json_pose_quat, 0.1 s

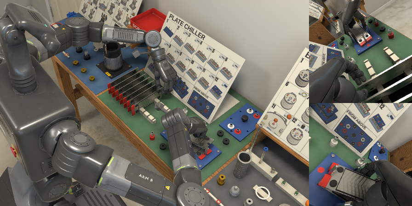R 481 -221 36, 0 -5 -100, 100 5 0, 50, tips 13 15 124, 23 82 125, 6 77 124, -10 42 56, -22 42 51. L 536 34 53, -14 0 -99, -4 100 0, 14, tips 14 -33 124, 23 -61 125, 7 -61 126, -10 -40 66, -21 -39 59. Base. Camera -105 -747 1103, 41 53 -75, 79 -61 0
{"right": {"position": [0.481, -0.221, 0.036], "rotation": [0.017, 0.688, 0.725, -0.017], "gripper": 0.050, "thumb": [0.013, 0.015, 0.124], "index": [0.023, 0.082, 0.125], "middle": [0.006, 0.077, 0.124], "ring": [-0.010, 0.042, 0.056], "little": [-0.022, 0.042, 0.051]}, "left": {"position": [0.536, 0.034, 0.053], "rotation": [0.071, 0.021, -0.997, 0.000], "gripper": 0.014, "thumb": [0.014, -0.033, 0.124], "index": [0.023, -0.061, 0.125], "middle": [0.007, -0.061, 0.126], "ring": [-0.010, -0.040, 0.066], "little": [-0.021, -0.039, 0.059]}, "base": [0.000, 0.000, 0.000]}

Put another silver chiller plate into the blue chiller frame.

{"right": {"position": [0.483, -0.221, 0.043], "rotation": [0.038, 0.672, 0.739, -0.034], "gripper": 0.072, "thumb": [0.014, 0.005, 0.124], "index": [0.023, 0.093, 0.124], "middle": [0.006, 0.088, 0.125], "ring": [-0.010, 0.041, 0.061], "little": [-0.022, 0.040, 0.057]}, "left": {"position": [0.537, 0.035, 0.052], "thumb": [0.015, -0.033, 0.124], "middle": [0.007, -0.060, 0.125], "little": [-0.021, -0.039, 0.060]}}
